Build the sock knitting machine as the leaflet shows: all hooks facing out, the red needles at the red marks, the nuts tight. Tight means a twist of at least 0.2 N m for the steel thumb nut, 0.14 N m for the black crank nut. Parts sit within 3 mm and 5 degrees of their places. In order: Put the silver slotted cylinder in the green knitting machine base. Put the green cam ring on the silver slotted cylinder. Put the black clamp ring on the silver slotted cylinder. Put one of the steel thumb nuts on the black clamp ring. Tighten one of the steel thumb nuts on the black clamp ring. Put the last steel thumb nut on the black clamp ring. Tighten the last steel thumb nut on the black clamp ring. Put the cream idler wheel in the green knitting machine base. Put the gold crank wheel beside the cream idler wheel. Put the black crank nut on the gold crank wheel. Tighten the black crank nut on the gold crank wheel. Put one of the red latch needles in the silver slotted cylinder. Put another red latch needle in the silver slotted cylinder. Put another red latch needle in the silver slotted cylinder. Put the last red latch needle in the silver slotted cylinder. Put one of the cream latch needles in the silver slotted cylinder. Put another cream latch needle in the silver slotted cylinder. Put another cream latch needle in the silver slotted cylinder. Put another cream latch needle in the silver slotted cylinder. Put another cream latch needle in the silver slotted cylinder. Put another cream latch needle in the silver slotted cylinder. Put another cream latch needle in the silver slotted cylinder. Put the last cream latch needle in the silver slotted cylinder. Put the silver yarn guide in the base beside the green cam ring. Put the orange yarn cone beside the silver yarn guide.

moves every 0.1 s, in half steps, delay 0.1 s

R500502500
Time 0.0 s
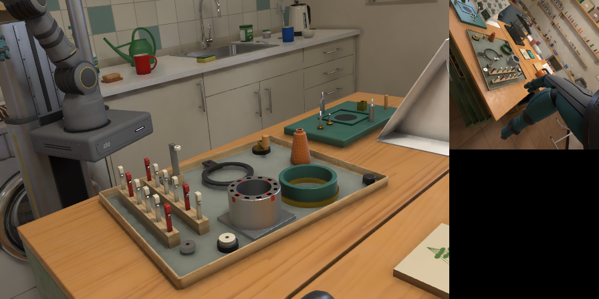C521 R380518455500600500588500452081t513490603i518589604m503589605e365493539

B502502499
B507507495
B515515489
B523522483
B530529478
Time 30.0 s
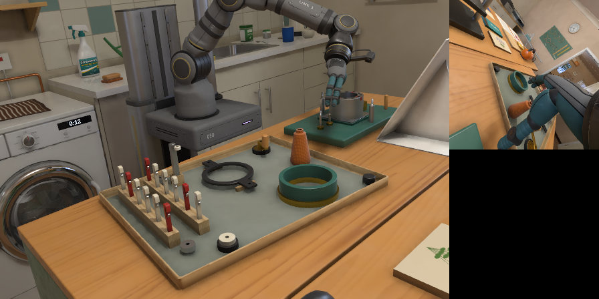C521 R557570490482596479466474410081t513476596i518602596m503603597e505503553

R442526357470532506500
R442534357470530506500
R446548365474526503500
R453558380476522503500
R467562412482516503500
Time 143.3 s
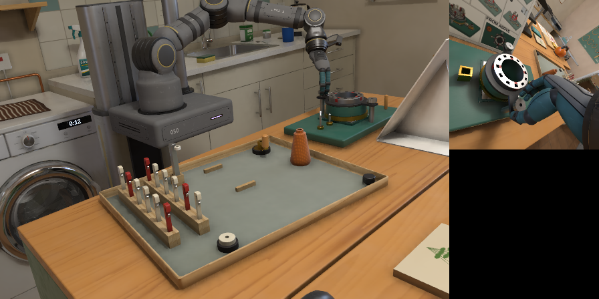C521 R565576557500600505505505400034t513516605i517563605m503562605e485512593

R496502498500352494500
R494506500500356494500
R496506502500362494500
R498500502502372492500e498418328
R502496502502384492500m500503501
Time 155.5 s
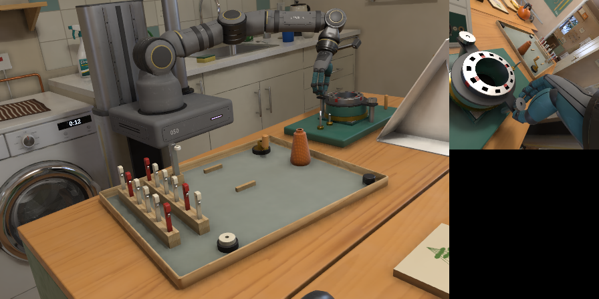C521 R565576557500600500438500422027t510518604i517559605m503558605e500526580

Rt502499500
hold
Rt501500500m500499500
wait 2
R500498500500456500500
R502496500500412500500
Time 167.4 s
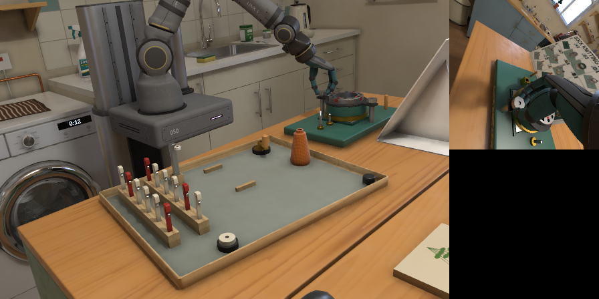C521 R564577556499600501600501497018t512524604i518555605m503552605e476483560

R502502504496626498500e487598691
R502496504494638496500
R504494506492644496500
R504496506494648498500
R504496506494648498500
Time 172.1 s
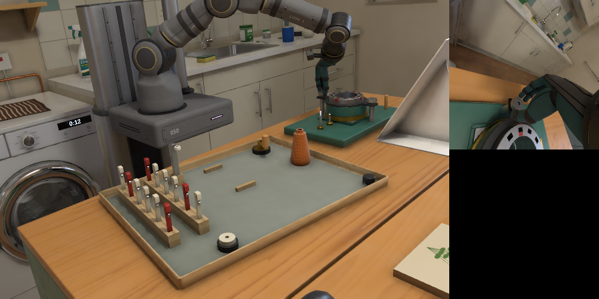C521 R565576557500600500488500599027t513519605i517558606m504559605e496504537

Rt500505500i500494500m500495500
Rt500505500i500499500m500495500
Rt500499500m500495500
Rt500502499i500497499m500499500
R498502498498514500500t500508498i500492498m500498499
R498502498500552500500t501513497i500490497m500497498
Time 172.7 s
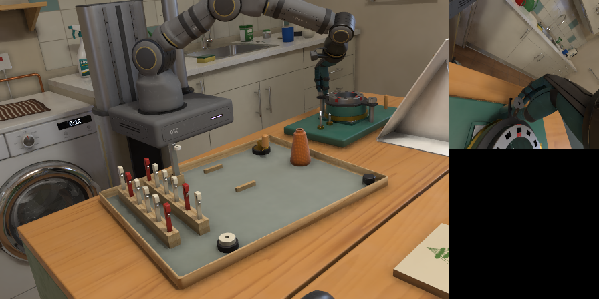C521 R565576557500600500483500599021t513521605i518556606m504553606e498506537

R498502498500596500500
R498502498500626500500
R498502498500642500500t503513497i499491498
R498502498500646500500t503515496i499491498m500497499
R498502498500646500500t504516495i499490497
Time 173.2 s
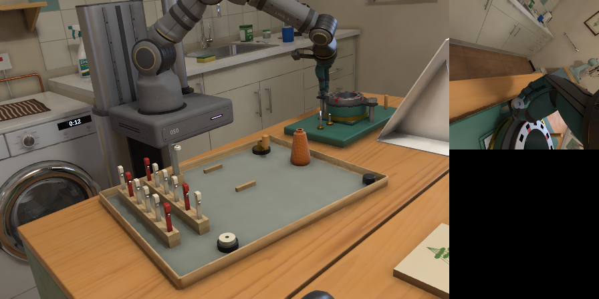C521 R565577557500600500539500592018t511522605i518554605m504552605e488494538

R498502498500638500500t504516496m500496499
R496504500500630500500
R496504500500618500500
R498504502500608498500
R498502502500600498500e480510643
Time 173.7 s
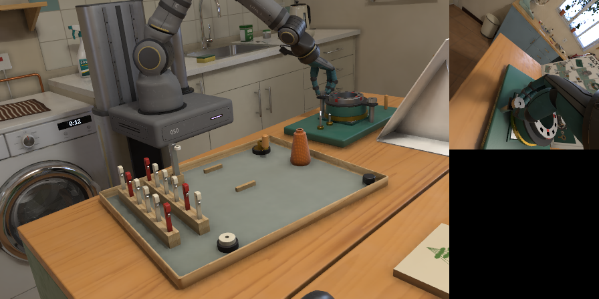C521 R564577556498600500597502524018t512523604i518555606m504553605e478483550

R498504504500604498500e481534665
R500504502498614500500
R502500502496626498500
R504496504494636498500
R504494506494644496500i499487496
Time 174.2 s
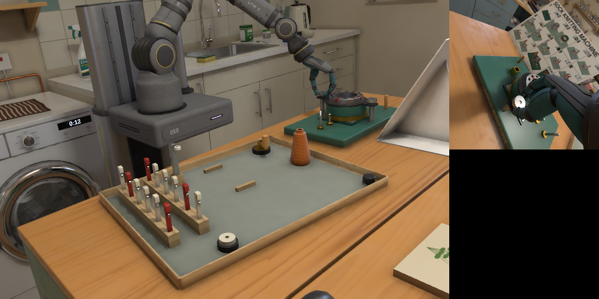C521 R564578556498600503588503453017t512524604i518555606m504551605e475490581

R504496506494648496500
R504496506494648498500
R504498504494648500500t506516495i499490497
R502498504496648500500
R502500502496648502500
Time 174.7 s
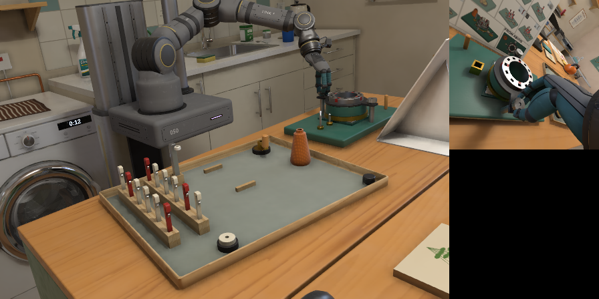C521 R564577557501600502511502401018t509523605i518554605m503552606e483515597

R502500502498628502500t505509498i499494498m500497498
R502500500498586502500t501500500i500498499m500499499
Rt500498501i500499500m500499500
R500498500500518502500t500497501i500500499m501500500
Rt500497500i500501500m501500500
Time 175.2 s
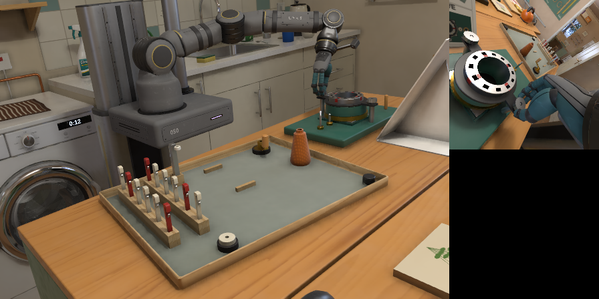C521 R565577557501600500440501420021t508522604i518556606m503555606e500526581

Rt500497499i500502499m501501499
Rt502493500i500507500m500508499
Rt503495500m500508498
Rt503497500i500504500
Rt502500500m500501500
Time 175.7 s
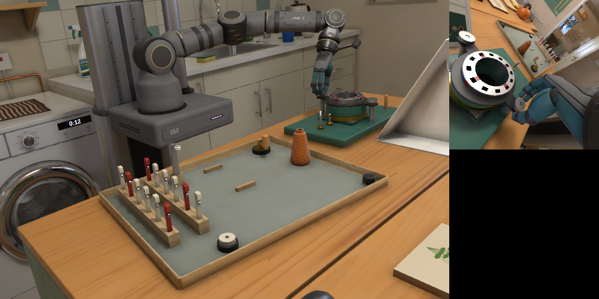C521 R565576557500600500438500422033t510516605i518562605m503562605e500527580

hold
hold
R500500500500454500500t501500500
R500498500500410500500
R498494500500372500500
R496492498498356500500e385422597
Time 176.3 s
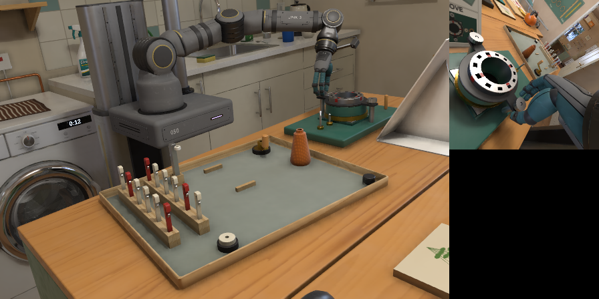C521 R565577557501600501452501412034t512516605i518563605m503563605e497524585

R494492496498350500500
R494494496496348498500
R494498496498348498500
R494502498498348498500
R494506498498354500500
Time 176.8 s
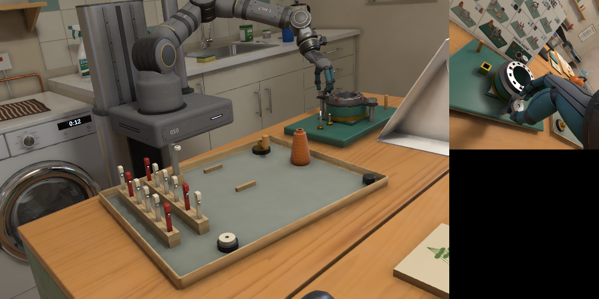C521 R565575557500600502545501411034t512516605i518563605m503563605e478506596

R496506500498360498500
R498500502500370496500e503404314
R500492502502382496500
R502488502500392496500e509462339
R504488500500392496500e514486359
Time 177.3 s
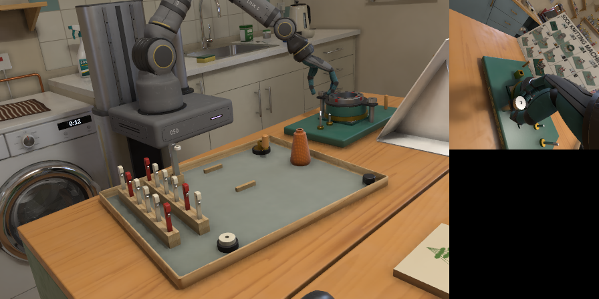C521 R563577557497600501598503482034t512516605i518563605m503561605e476485568

R504494500502384494500e523506378
R506500500504374496500
R506500500506362496500
R504498500506354498500
R502500496506350498500
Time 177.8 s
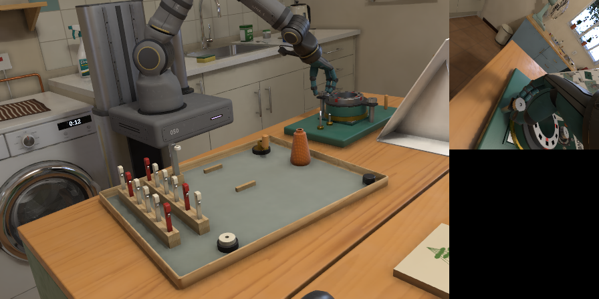C521 R564577557498600498583502556034t513516605i518563605m503563605e480485546

R500500494504350500500
R498504494504348500500
R498504494502366502500t500505500i500496500m500495500
R498506494500408502500i500495500
Rt500505500i500495500m500495500
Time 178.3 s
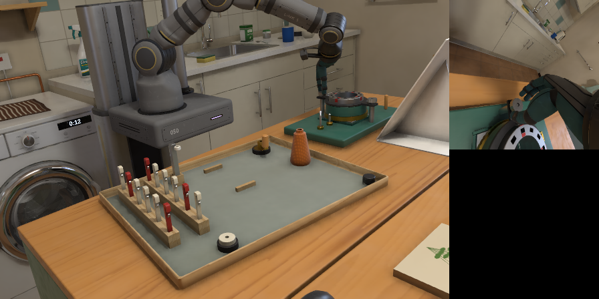C521 R565576557500600500498500600033t513516605i518562605m503562605e495502537

Rt500505500i500495500m500495500
R498502498500494500500t500505500i500495500m500495500
R498502500t500499500i500495500m500495500
Rt500499500i499500500m500495500
Rt500502499i499498499m500499499
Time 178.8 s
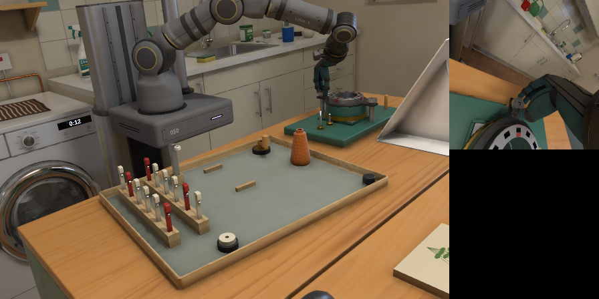C521 R565577557500600500476500597021t512521605i518556606m503554606e499508538

Rt501509498i499495499m500499499
Rt501513497i500493498m500498499
hold
Ri500493498m500497499
R500502498500518500500
R500502500500558500500e468448498
R498502498500600500500t502512497
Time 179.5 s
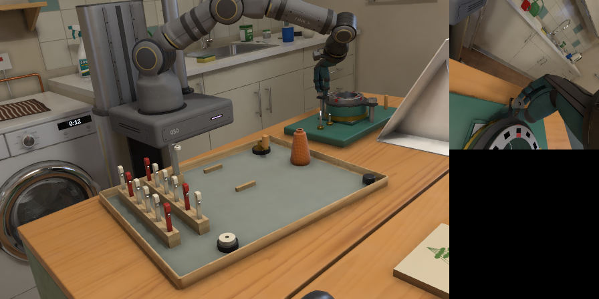C521 R565577557500600500478500597019t512522604i518555605m503553605e499508538

R498502498500632500500i499493498
R498502498502646500500t503513497i499492498
R498502498502650500500t503515496m501497499
R498502498500650500500i500492498
R496502498500646500500
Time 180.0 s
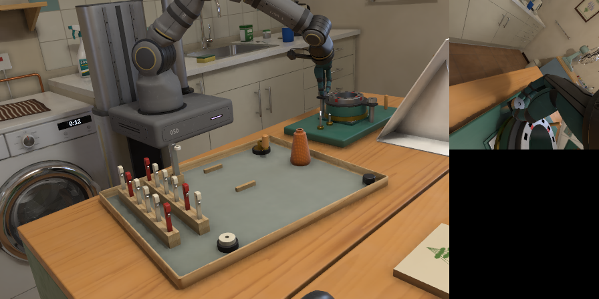C521 R565577557499600500554500584018t511522604i518554605m503552605e486491539

R496504500498640500500
R496504500500626498500
R496504502500612498500
R498504502500604498500t505513497i498490497e479514651
R498504502500608498500
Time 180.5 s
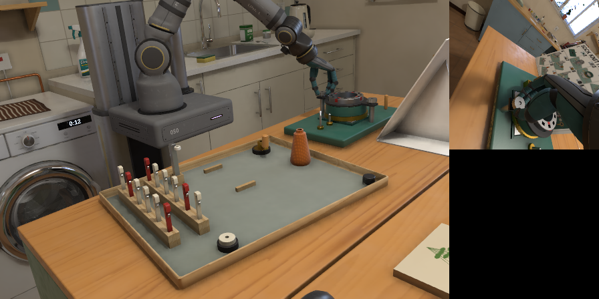C521 R564577556498600500600501509018t511524604i519555606m504553605e477483556

R500502502498614498500e483570687
R500498504496626498500
R502494504494636498500
R504494504494644498500
R504496506494648498500
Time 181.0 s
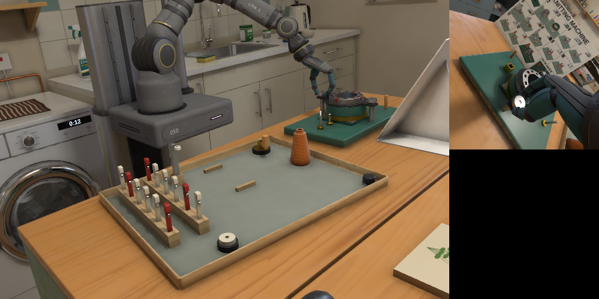C521 R564577556498600503577503437018t513524604i517556606m504552605e475495589

R504498504494650498500
R502500504494652500500
R502500504496652500500
R502500504496652502500i500491497
R500500502498622502500t503506499i500495499m500498499
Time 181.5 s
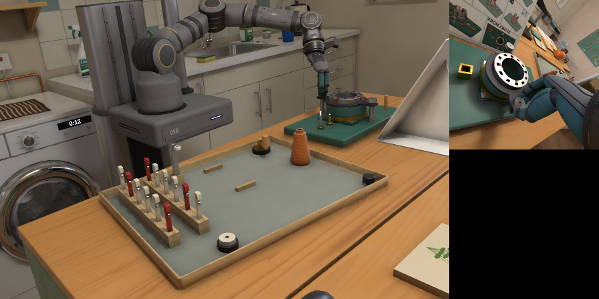C521 R564577557501600501488502401019t510523605i517555606m504553606e488519595

R500500500498578502500t501499500i500499500m500499500
R500500498498538502500t501497500i499500499m500499499
Rt501497500i499500499m500500499
R498500500t501497500i500501499m500501499
Rt500496500i500503500m501502500
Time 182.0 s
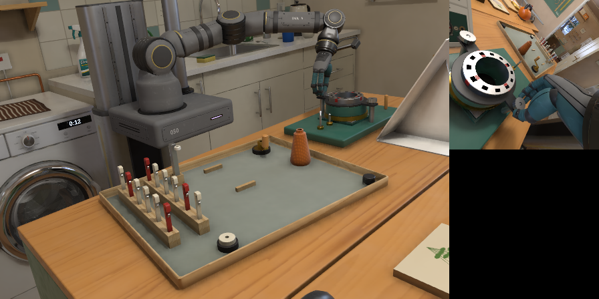C521 R565577557501600500438500421023t510521604i517557605m503555606e500527581

Rt501494500i500507500m501508500
Rt502496500i500506500m501508499
Rt502498500i500503500m500505499
hold
Rm499499500
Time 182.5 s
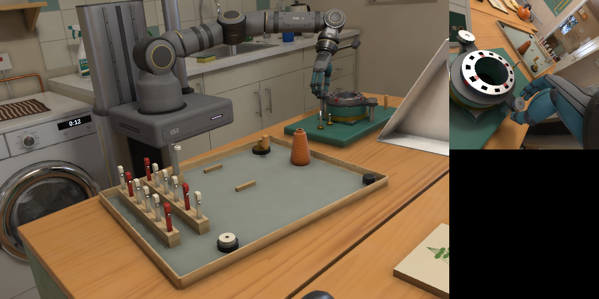C521 R565577557501600500438500422035t512516604i517564605m504563605e500527581

hold
hold
R500500500500462500500
R502498500500422500500
R502496502500390500500e413450599
R500496500500376500500
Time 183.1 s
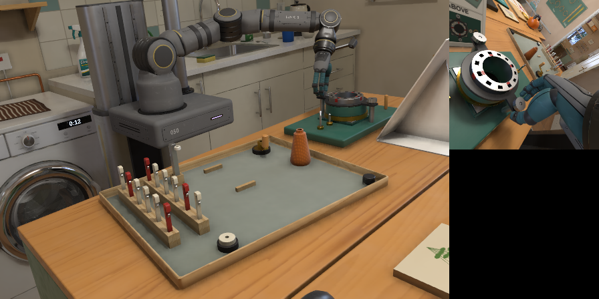C521 R565577557501600500456501410035t512516604i517563605m503562605e497525585

R498494498498370500500
R498494498498374500500
R496502498496406500500
R496510498t500503500i501497500m500498500
Rt500505500i501495500m500496500
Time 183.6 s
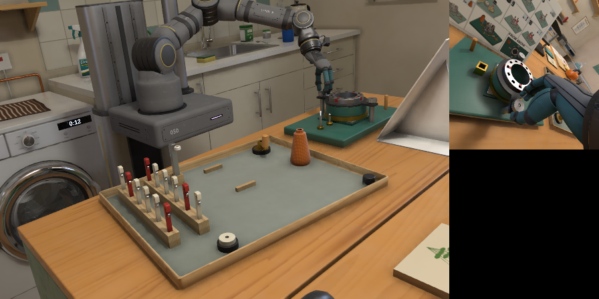C521 R565576557500600501531501405034t512516604i517563605m503562605e481512598

Ri500495500
Rt500505500i500495500m500496500
Rt500504500i500495500m500496500
Rt500504500i500495500m500496500
Rt500499500i500499500m500496500
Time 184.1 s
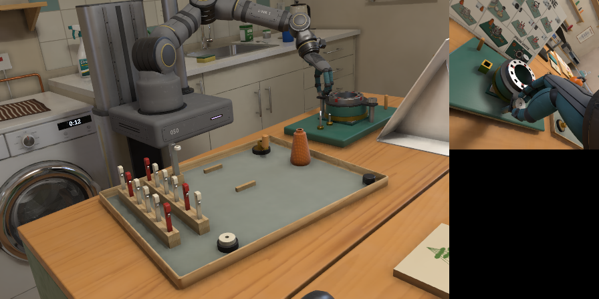C521 R565577557500600500537500407022t512522605i518556606m503556605e479510598

Rt500499500m500496501
Rt501507499i500494499m500499500
R500502500t502520494i499486496m501495498
Rt502524491i499484494m501494496
Rt502522492m501493497
Rt503522492i499484494m500492496
Rm500491497
Rm500492497
R500502498502502500500
R500500498502516500500
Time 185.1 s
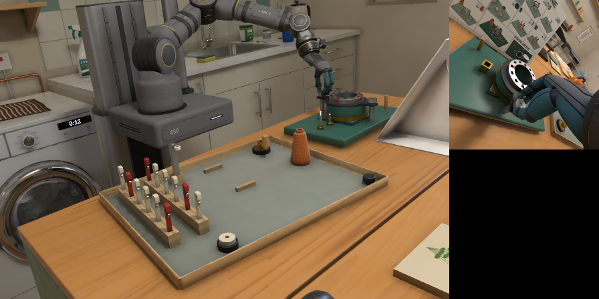C521 R565577557500600500537500407017t512524604i519554605m503554605e479510598

R500500498500534500500
R500502498500548500500
R500502498500552500500
R500502498500540500500
Rt504523491
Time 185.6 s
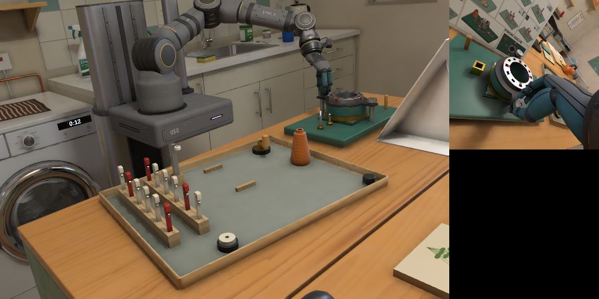C521 R565577557500600500517500401017t512524604i519554605m503554605e482514598

hold
hold
Rt504524491i498483494m501491497
Rt505525491
R498502498500506500500
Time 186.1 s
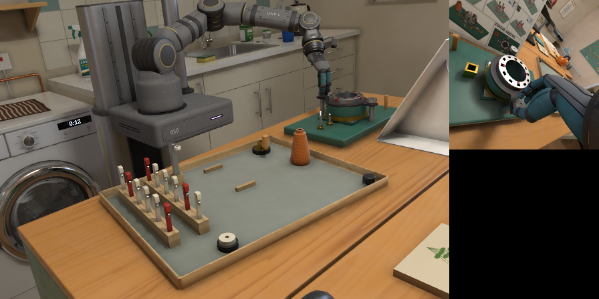C521 R565577557500600500507500400017t512524604i519554605m503554605e484516597

R498502500500528500500t505525490
R498502500500554500500
R500502500500574500500
R500502500500586500500
R500502500500590500500t503526489i499480492
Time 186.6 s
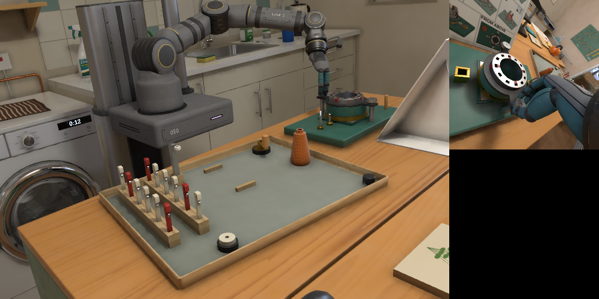C521 R565577557500600500485500401017t513525604i518554606m503554605e489520594

R498502500500586500500t502521492i499484494m501492497
R498502500502564500500t501507498i499495498m500497499
Rt501499500i499501500m500499500
Rt502498500i499501500m500501500
Rt502498500i499501500
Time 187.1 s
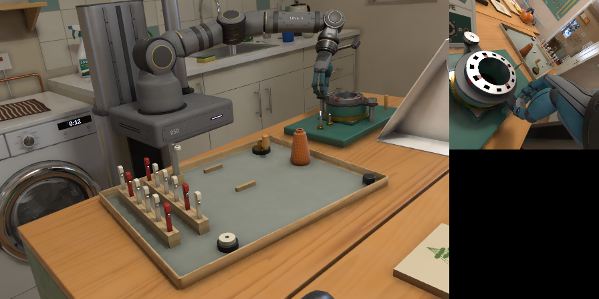C521 R565577557500600499440500420020t511524604i519556606m503556606e500527580

Rt502498500i499501500m500502500
Rt501495500i500505499m500505499
Rt500494500i500506499m500507499
Rm500504499
Ri500502500m501502500
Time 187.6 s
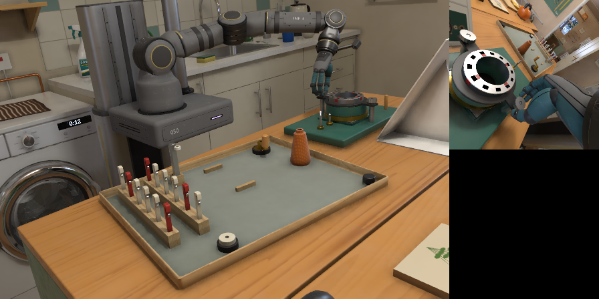C521 R565577557500600500438500422030t513519604i518561605m503561605e500527580

hold
Ri500499500
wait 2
R500500498500462500500e469486548
R500498498500422500500
R500496500500390500500
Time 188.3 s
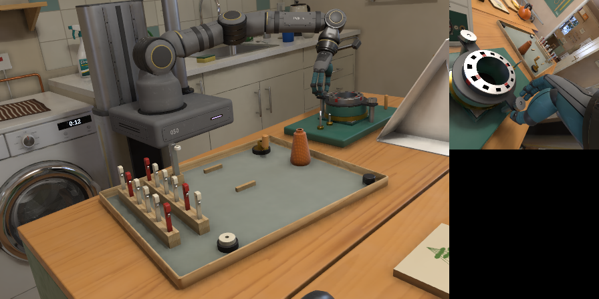C521 R565577557500600500440500420034t513516604i518563605m504563605e500527581

R498494498498376500500
R498492498498372500500
R496494498498376500500
R496500498498408500500e435444526
R496508498498444498500t500502500i500498500m500498500
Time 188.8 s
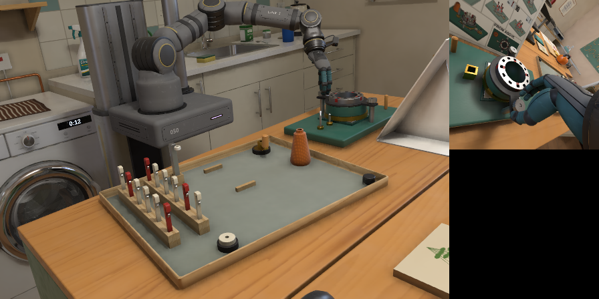C521 R565576557500600501513501401034t513516604i518563605m504563605e483514597

R498512498t500504500i500496500m500495500
hold
Rt500504500i500496500m500495500
Ri500496500m500495500
Rt500503500i500496500m500495500
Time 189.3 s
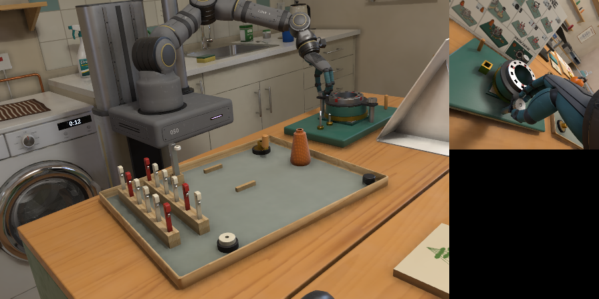C521 R565577557501600500537500407026t513520604i518559605m504558605e479511599

Rt500503500i500496500m500495500
Rt500501500i500496500m500501500
Rt500498500i500496500
Rt500505499i500497499m500497499
Rt501517495i499491496m500492497
Rt501519495i499490496
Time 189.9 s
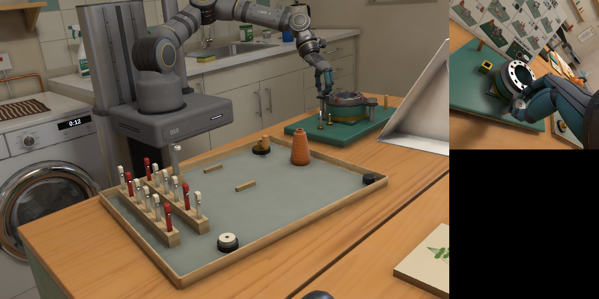C521 R565577557501600500537500407020t513522604i518554605m504555605e479511599

Rt501520494i499488496m500492497
Rt501520493i499487496m500491497
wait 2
R498502498500518500500t502524491i500484494m501490496
R498502498500536500500t502527489i500482493m501489496
R498502498500550500500t502528488i499482492m501488495
R498502498500554500500t502526489i498485493m500489495
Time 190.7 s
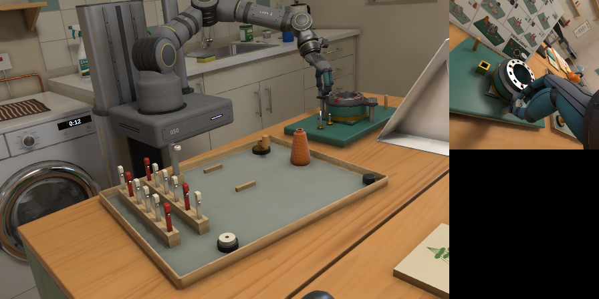C521 R565577557501600500528500404017t512524604i519552605m504555605e480512599

R498502498500540500500t503521492i498488495m500490496
R496502498t505524490i500486494m500489495
Rt506527489i500484494m501487495
Rt506529488i499483493
hold
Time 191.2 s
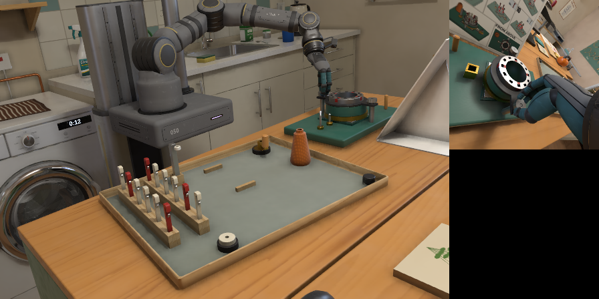C521 R565577557501600500507500400017t511524604i519552604m504555605e484517597

Rm500487494
R496502498500504502500t507529487
R496502498500522502500
R496502498500544500500
R496500498502560500500
R496500498502566500500t505522492i499487495m501490496
